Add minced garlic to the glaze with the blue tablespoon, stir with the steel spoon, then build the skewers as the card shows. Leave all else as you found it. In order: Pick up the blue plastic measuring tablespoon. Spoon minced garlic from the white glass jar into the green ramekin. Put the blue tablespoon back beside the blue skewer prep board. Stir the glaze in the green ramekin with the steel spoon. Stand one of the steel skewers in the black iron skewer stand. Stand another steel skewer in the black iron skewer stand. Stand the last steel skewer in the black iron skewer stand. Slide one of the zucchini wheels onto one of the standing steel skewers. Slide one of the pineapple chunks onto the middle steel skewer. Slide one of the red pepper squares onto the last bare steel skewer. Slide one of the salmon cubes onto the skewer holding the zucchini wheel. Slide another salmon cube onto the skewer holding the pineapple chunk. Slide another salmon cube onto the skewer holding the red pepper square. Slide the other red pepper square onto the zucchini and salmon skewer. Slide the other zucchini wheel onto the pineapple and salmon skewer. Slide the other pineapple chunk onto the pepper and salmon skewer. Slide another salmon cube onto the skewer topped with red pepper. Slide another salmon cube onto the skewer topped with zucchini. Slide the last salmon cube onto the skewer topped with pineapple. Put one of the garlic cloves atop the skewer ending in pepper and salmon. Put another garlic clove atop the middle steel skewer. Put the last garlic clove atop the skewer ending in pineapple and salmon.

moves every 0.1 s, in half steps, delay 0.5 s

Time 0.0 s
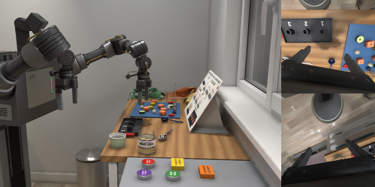C513 R419591572500600500532500595110e423518511 L505605647500600500532500595110e471529696

hold
R500500494500516500500e488484493
R500500484500542500500e467462483
R501500477500564500500e447442476
R500500472500576500500e438438477
R500498469500582500500e452458476
R502498470500582500500e472484471
R502500470500582500500e483500470
R503502469500584500500e485504472
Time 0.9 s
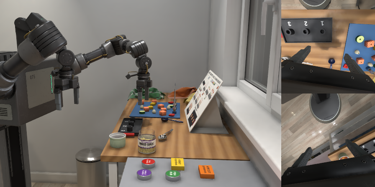C513 R420591570500600500555500584110e417512508 L505605647500600500532500595110e471529696

R502500470500584500500
R502500470500582500500
R502500470500582500500
R502500470500584500500
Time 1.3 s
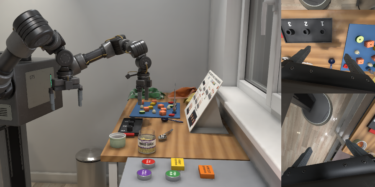C513 R420591563500600500592500540110e410506503 L505605647500600500532500595110e471529696

R500500469500584500500e481500476
R500500469500584500500e478498479
R500500472498582499500e475492479
R500500472498582499500e468484486
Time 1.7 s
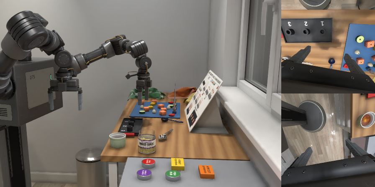C513 R420591557500600500598500481110e407508497 L505605647500600500532500595110e471529696

R502500470500582500500e469486484
R502500470500582500500e475496479
R502500470500584500500e481502479
R502500470500584500500
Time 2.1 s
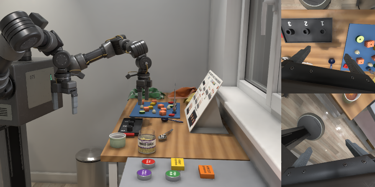C513 R421591551500600500570500429110e403508492 L505605647500600500532500595110e471529696

R502500470500582500500
R502500470500582500500
R502500470500582500500
R502500470500584500500e480502483
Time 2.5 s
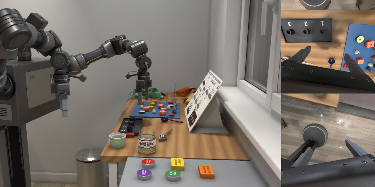C513 R421591545500600500518500402110e397506488 L505605647500600500532500595110e471529696

R502502470499584502500e480500486
R502500470499584502500e482502485
R500500472500582500500e475492489
R502500470498582499500e471486491
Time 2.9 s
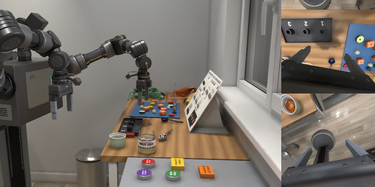C513 R421591538500600501460501408110e393508483 L505605647500600500532500595110e471529696

R500500469498582499500e475492492
R502500470500582500500e480504486
R502500470500584500500e483506483
R502502470500584500500e484508484
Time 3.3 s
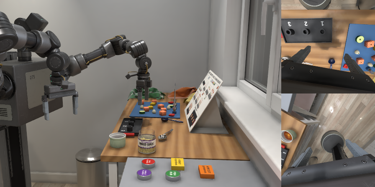C513 R422591532500600500415500447110e389508480 L505605647500600500532500595110e471529696

R502500470500584500500e484508484
R500500472500582500500e480496493
R500500472500582500500e476488498
R502500470500582500500e478494495
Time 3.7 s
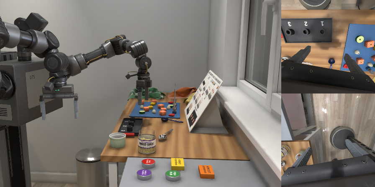C513 R422592526500600500400500504110e384508478 L505605647500600500532500595110e471529696

R500500472500576500500e484502492
R501500477500564500500
R500500484500542500500
R500500494500518500500
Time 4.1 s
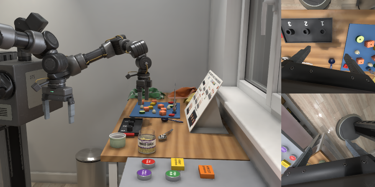C513 R422592520500600500420500559110e380507476 L505605647500600500532500595110e471529696

hold
hold
hold
B505500502
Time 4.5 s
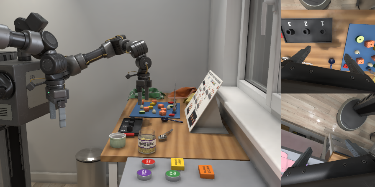C513 R423592515500600500454500589110e377508474 L505605647500600500532500595110e471529696

B517500508
B533500515
B546501522
B554501526
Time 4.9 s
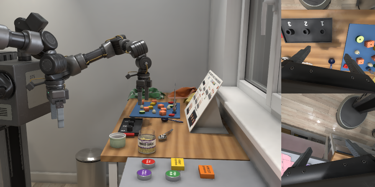C513 R422592515500600500455500590110e377508473 L505605647500600500532500595110e471529696

L504504501 B556501527
B552501524
B542501521
B529501513
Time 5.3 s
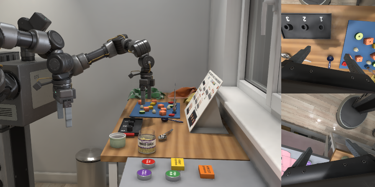C513 R436591514501600500452500588110e394508471 L514604649501600500528500596110e479529697

B513500507
L496496499 B502500511
L493494499 B499500525
R496496502 L495496503 B499500534
